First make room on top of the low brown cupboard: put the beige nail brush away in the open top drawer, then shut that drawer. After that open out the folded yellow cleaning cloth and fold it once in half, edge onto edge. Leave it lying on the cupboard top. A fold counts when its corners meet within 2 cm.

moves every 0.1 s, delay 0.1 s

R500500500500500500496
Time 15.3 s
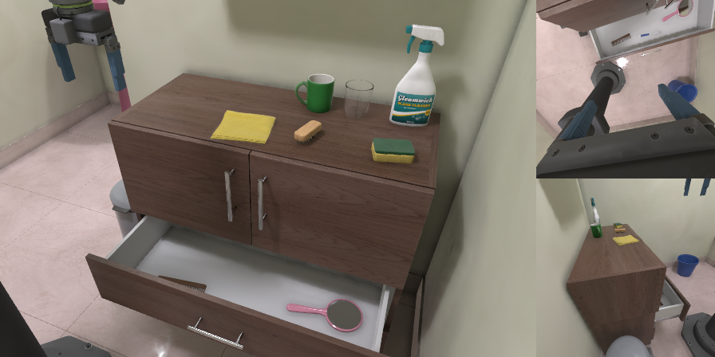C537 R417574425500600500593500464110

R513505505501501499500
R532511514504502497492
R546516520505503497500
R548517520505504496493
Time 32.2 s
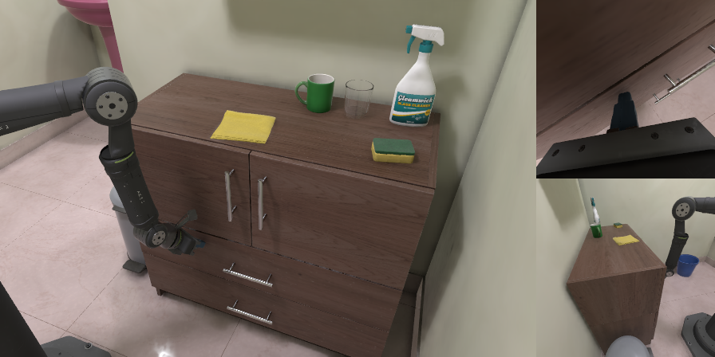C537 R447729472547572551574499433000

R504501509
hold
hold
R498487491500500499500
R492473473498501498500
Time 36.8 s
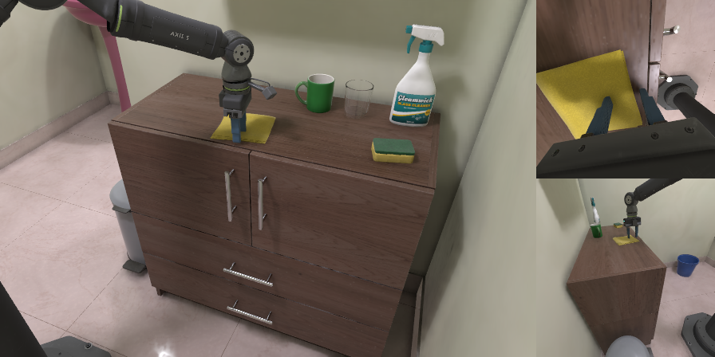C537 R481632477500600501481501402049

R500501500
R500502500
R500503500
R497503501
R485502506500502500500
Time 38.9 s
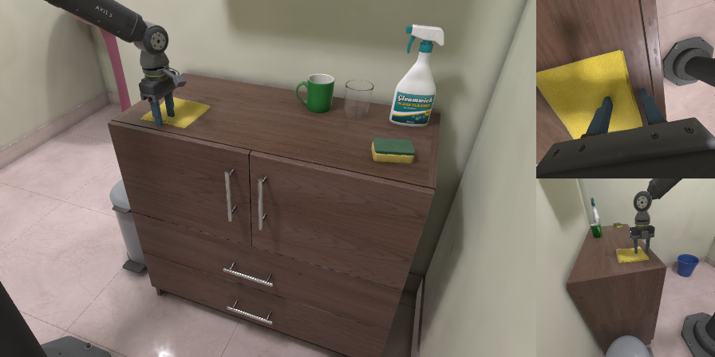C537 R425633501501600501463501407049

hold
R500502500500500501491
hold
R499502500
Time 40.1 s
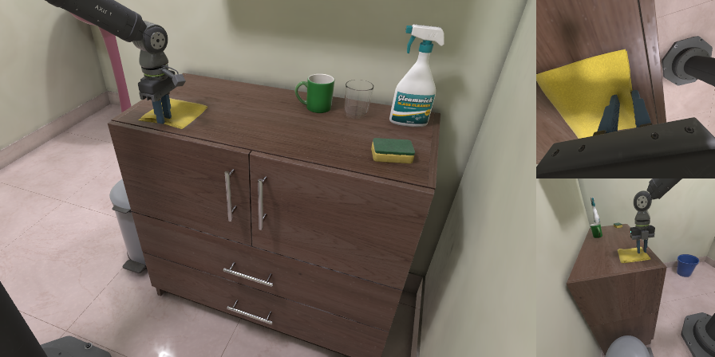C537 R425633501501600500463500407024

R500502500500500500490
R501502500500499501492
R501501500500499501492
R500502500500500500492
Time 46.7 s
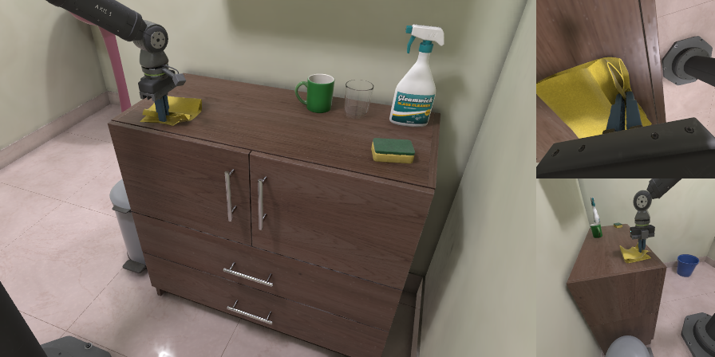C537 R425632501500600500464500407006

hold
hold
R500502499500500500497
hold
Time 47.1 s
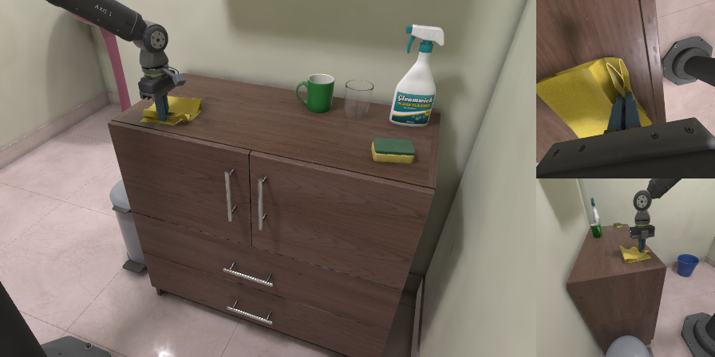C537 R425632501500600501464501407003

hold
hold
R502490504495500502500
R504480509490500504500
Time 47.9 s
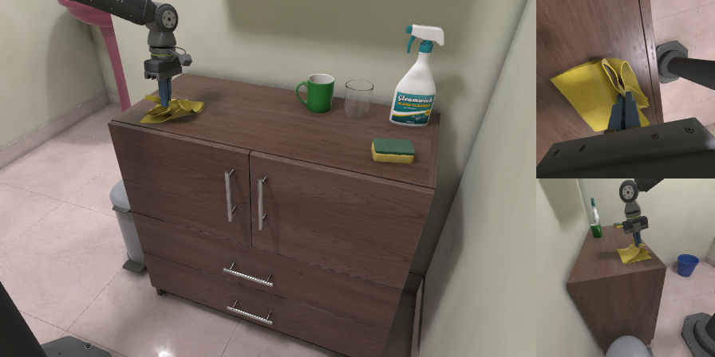C537 R427622506493598484464482408003

hold
hold
hold
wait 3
R501509499504501498500
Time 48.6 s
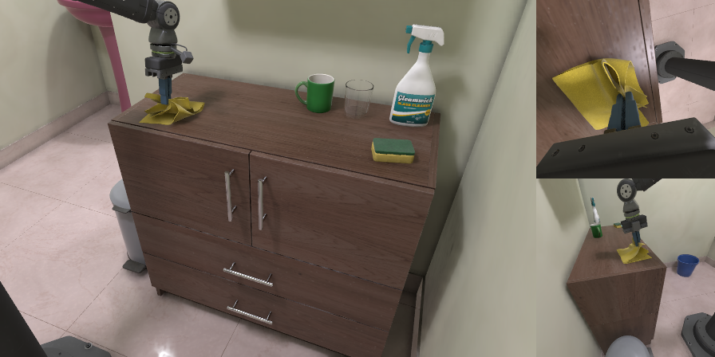C537 R427622505493598484464482408003

R501519498509501496500
R501523497511500495500
R501520498511500495524
R501512498507500497500
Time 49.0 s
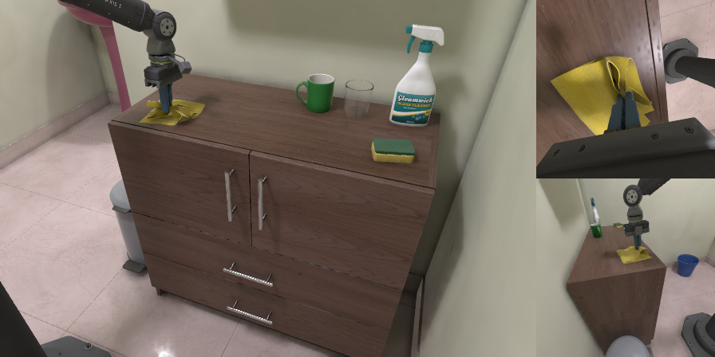C537 R427629505499600496463496407003

R500505499
hold
hold
hold
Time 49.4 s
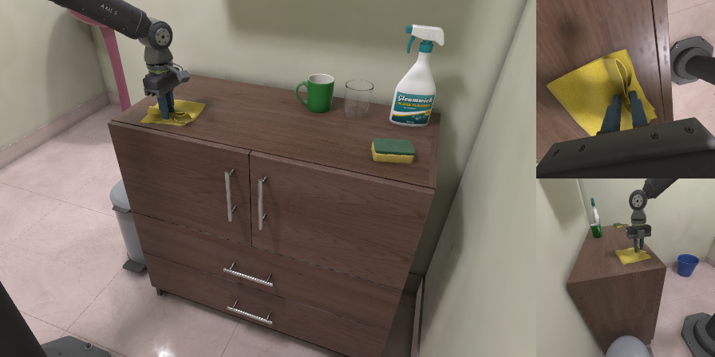C537 R427631504500600500463500407027

R500500500500500500521
hold
R500499500
hold
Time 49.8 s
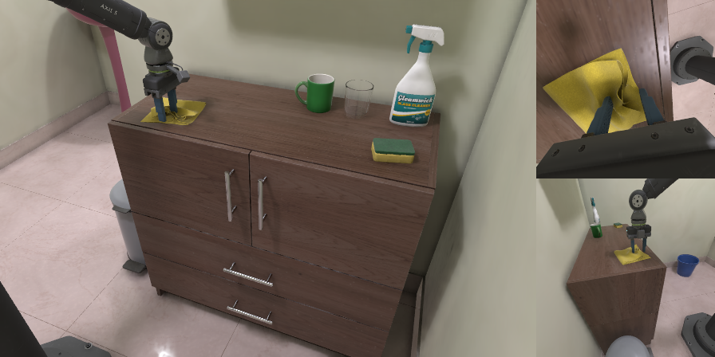C537 R427631504500600500463500407048

hold
hold
R500500501500500500488
R499500501500500500474
R499500502
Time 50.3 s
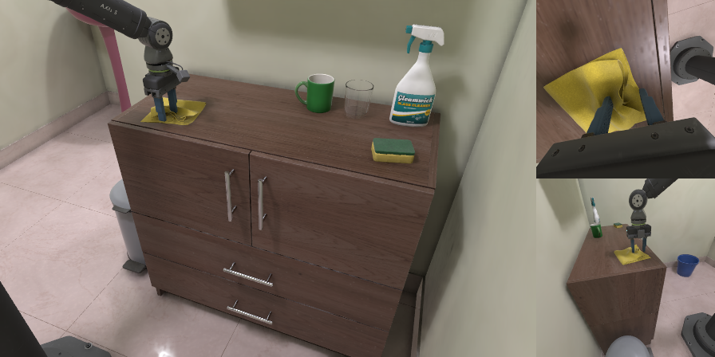C537 R427631505500600500463500407048

R499500502500500500460
R499501501500500500460
R499500500500500500471
R500500500
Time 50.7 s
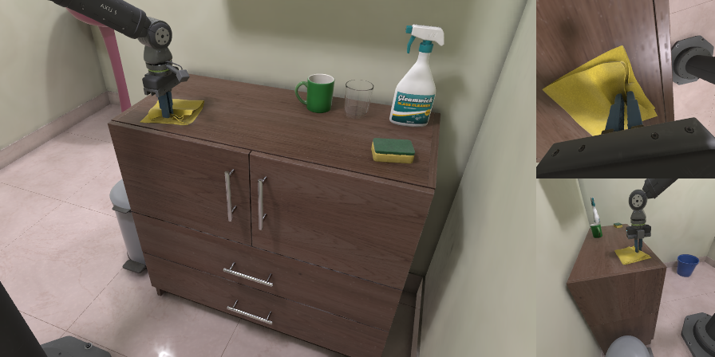C537 R427631505500600500463500407003

hold
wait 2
R501489505493500503500
R502478510486500506500
R503473514482499507500
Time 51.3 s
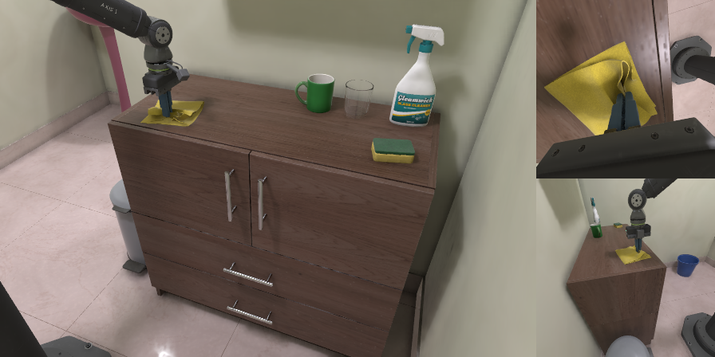C537 R427628507497600493463493407003

R503475513483499506500
R502484508489500504500
hold
hold
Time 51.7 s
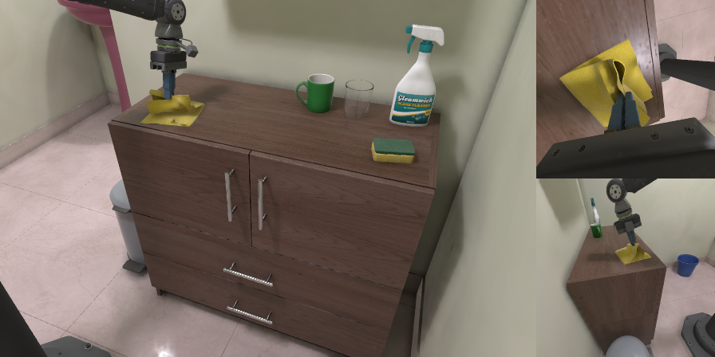C537 R428620511490596475465473411003

hold
hold
R506498514493499502500
R511497527487499504500
R512503535489499503500
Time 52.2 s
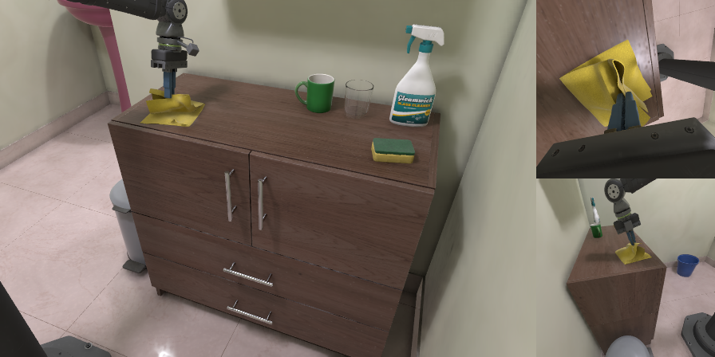C537 R430619515489594469466466412003

R512507536496500500500
R513511539502500497500
R513512538508499494500
R512511538512499491500
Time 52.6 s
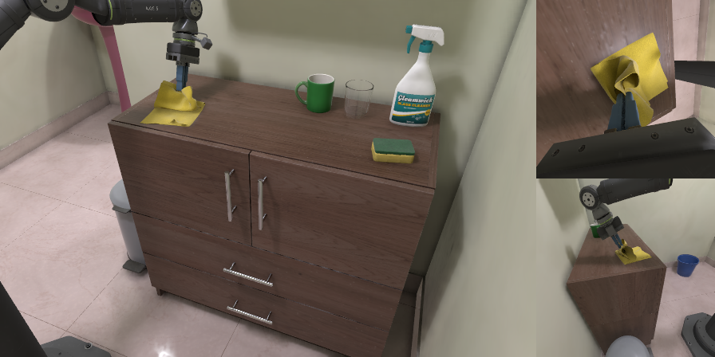C537 R435622530490593465466464413003

R512509538515499490500
R513508537516499490500
R513508536516499490500
R513508537516499490500
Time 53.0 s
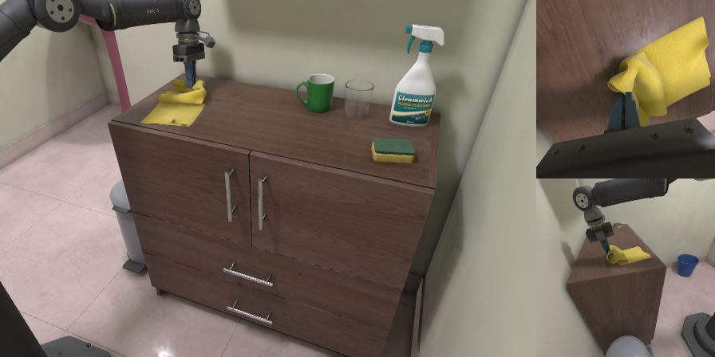C537 R440626546503599485464487408003

R513508538516499489500
R512509537515499489500
R511508535514499490500
R508505523510499494500
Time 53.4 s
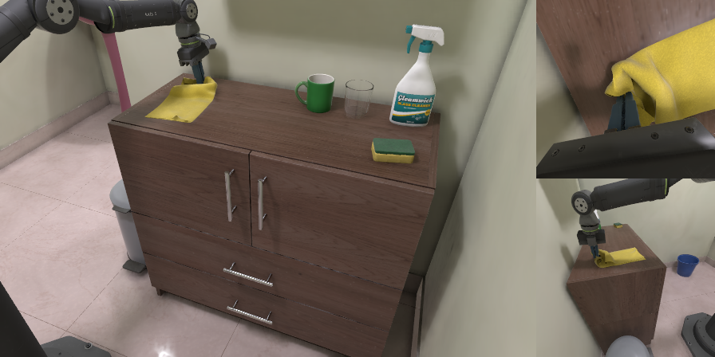C537 R446630561518598506465512407003

hold
hold
hold
hold
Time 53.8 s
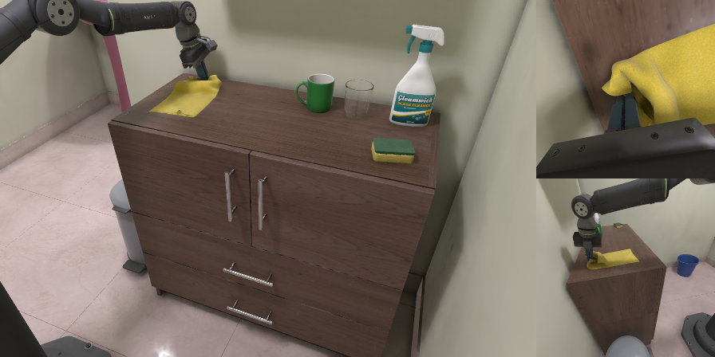C537 R447630565521597512466519408003

hold
R500501500
R500502500
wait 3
R502488503504499501500
R503477507508499503500
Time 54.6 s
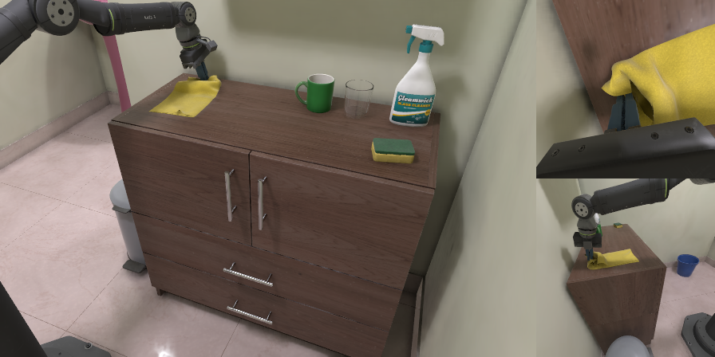C537 R447629566521597514466521408003

R506481515512499501500
R509495523513499497500
R509509525512500495500
R508517522510500494500
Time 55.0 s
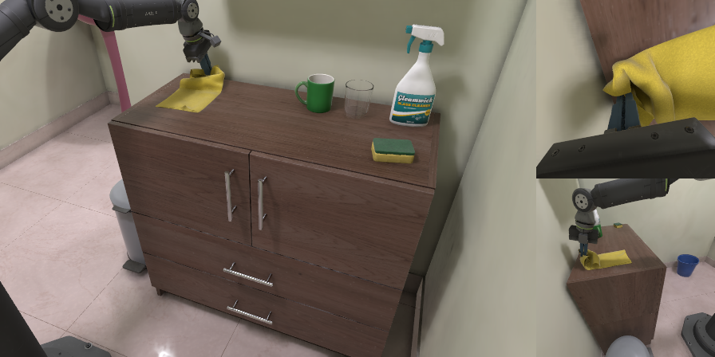C537 R451625574523592530468537413003

R504514513506500496500
hold
R500501501
hold
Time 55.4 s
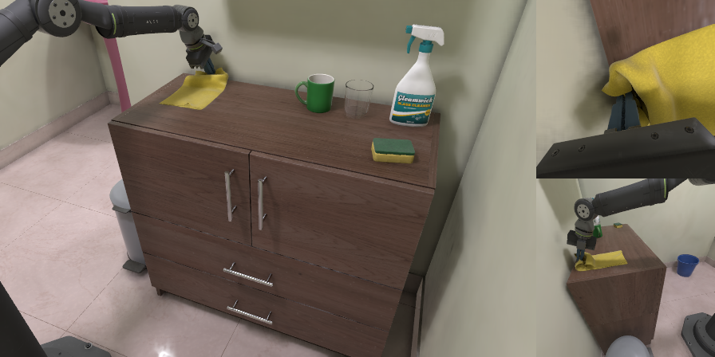C537 R452629577526590535469542415003

hold
hold
hold
R500501500500500500514
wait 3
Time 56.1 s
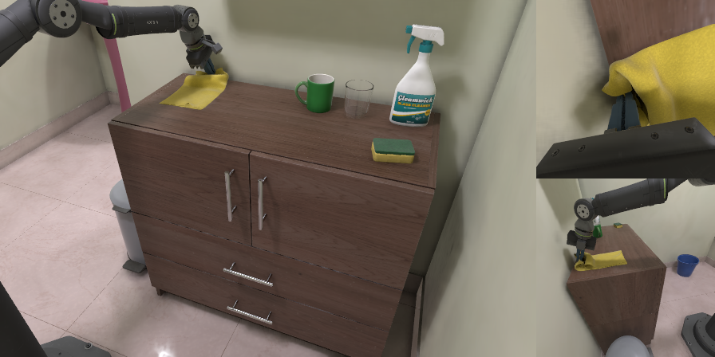C537 R452629577526590535469542415013

hold
hold
R500498500500500500517
R498489496499498500500
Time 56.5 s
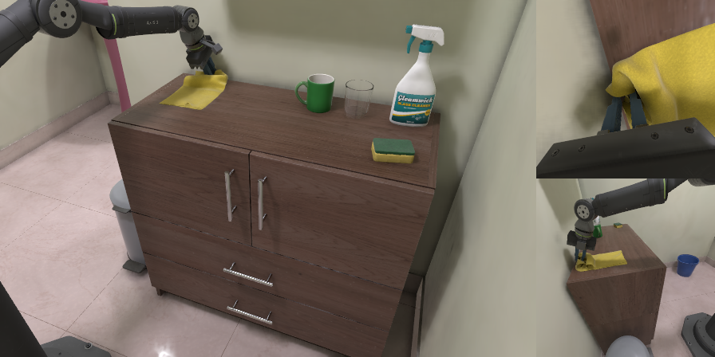C537 R452629577526590535469542415034

R495477491497495500503
R494475486494492500500
R493481483491488500503
R494487483489486501500
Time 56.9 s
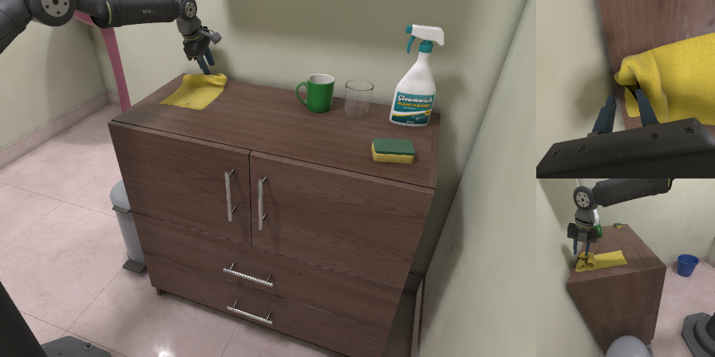C537 R449620572522593531480535409040

R494488483489485501504
R494491483491485501500
R494492483491485501503
R495496484492485501500
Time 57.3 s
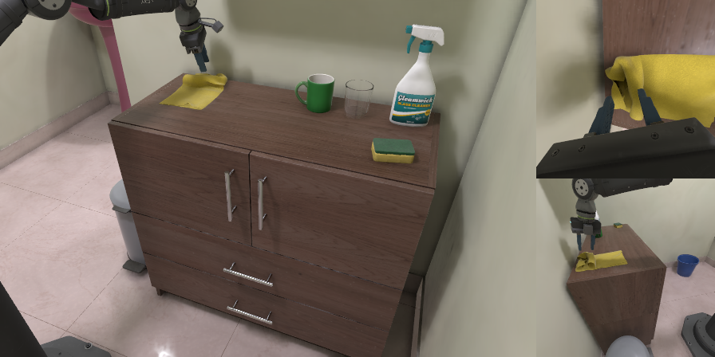C537 R447616564515597521501521402047

R495498486493484500504
R495499485493483500500
R495501486494483500503
R496503487495484500500
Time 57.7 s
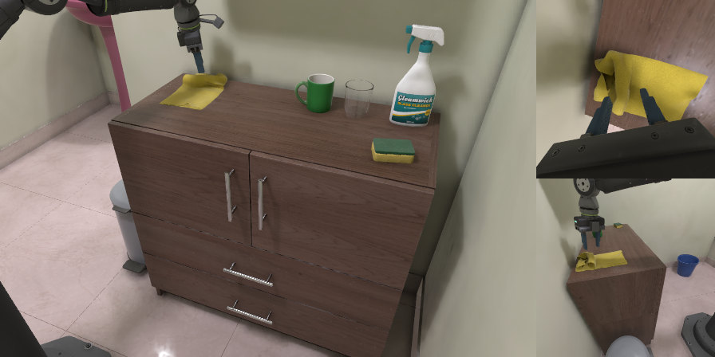C537 R444615558511598515526512404054

R496503488495484500504
R496504487495483500500
R496505487496483500504
R495507488496483501500
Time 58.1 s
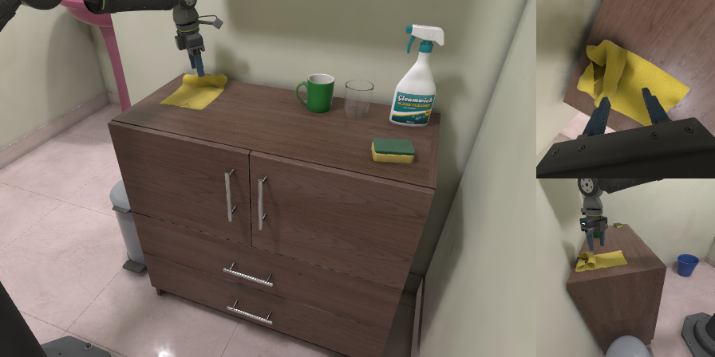C537 R443617553508599511549505413062

R496506488496483501504
R496506488496483500500
R496505488496482500504
R496506488496483501500
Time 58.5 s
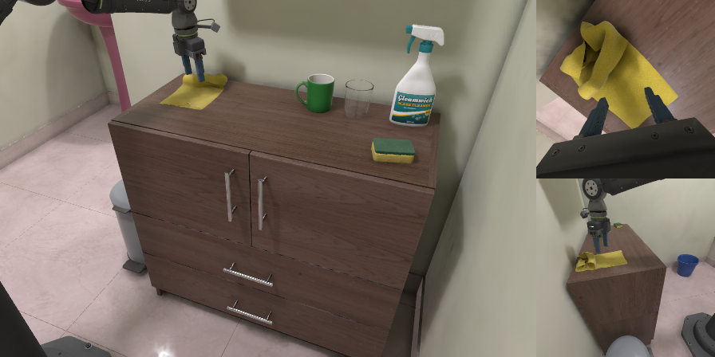C537 R441620547505600506570501428070

R496506488497483501503
R496506488497483501500
R496506488497483502504
R496506488497483502500
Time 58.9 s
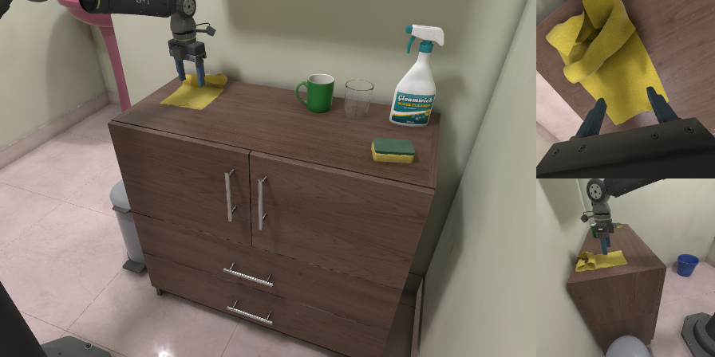C537 R439622542502600503586500448077

R496506488497483501500
R497504492498488501500
hold
hold
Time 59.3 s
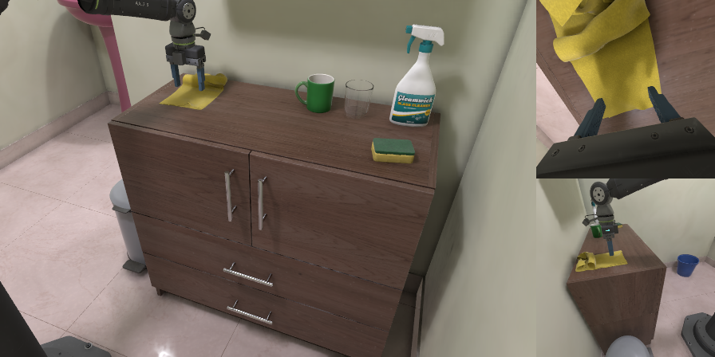C537 R438624539500600500593500464077

R500500500
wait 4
R500499500
hold
hold
hold
R500509500
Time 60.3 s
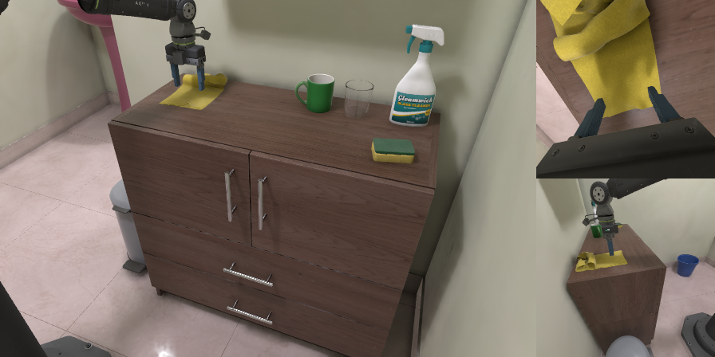C537 R438624539500600500593500463077

R500517500
R500522500
R500518500
R500512500
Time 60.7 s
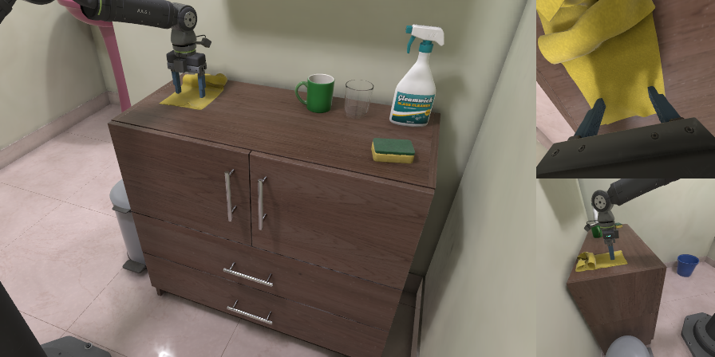C537 R438632539500600500593500463077

hold
hold
hold
R500501500
R500503500
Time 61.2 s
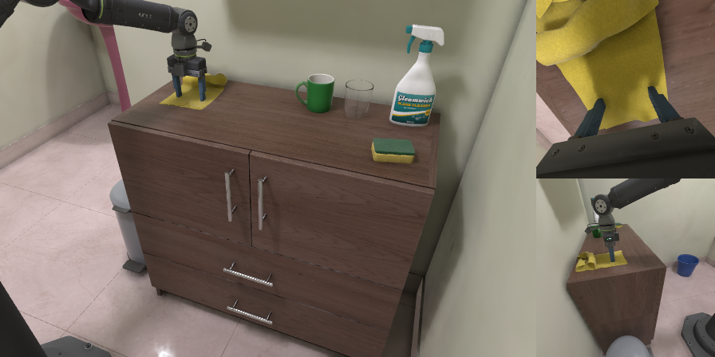C537 R438633539500600500593500463077

R500504500
R500500500
hold
hold
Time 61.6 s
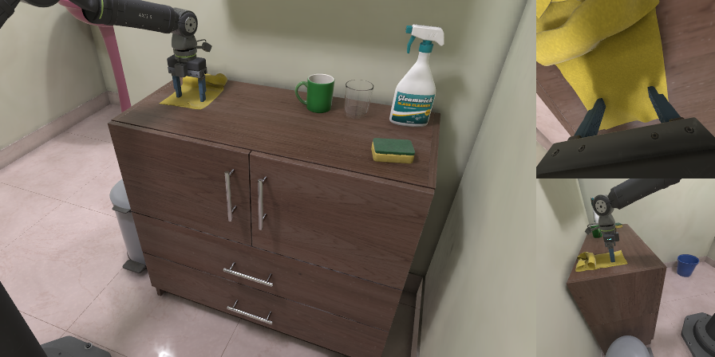C537 R438633539500600500593500463077

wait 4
R496501491
R491501477
R487502468
R486502466
R487502467
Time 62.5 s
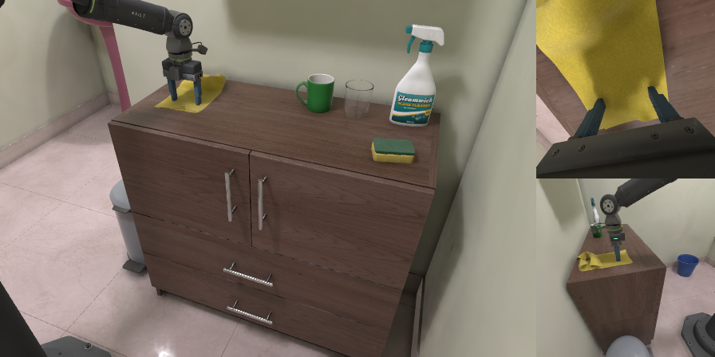C537 R434633529500600501593500463077

R487502466
R487502466
R487502467
R490502477
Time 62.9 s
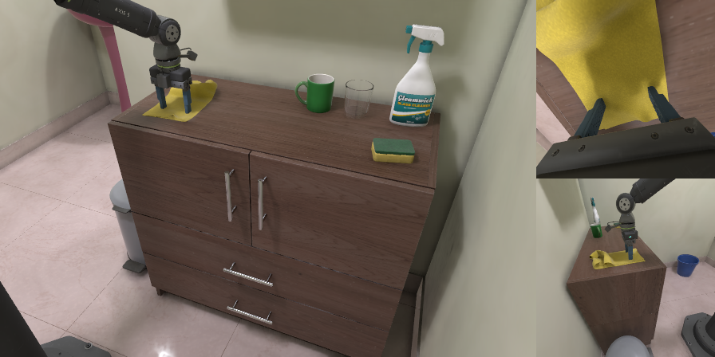C537 R428633515500600501593500463077

R496502490
hold
hold
hold
